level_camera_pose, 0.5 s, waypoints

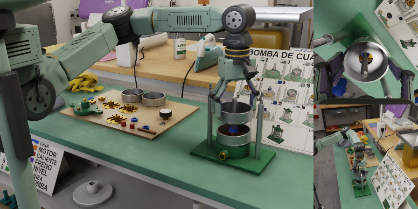R 202 351 859, 0 100 0, 97 0 23, 95. Base. Camera 495, -1 36 93, 100 4 0
R550588465500600500597500523095 B500500500

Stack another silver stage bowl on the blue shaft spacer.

R550592465500600500597500523084
